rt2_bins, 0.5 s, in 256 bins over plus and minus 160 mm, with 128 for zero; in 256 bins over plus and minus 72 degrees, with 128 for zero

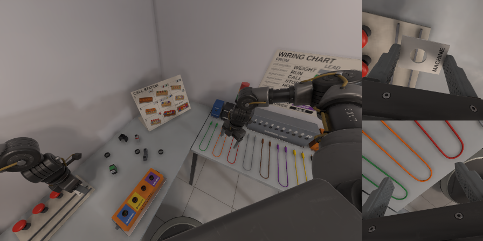R 451 -409 872, 0 0 -100, -97 -25 0, 89. L 438 368 845, 1 -1 -100, -70 -71 0, 63. Base. Camera 127 -23 1459, 67 -21 -71, -29 -96 0

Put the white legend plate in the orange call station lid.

0 128 128 128 128 128 128 48 100 40 134 128 128 125 132 128 128 128
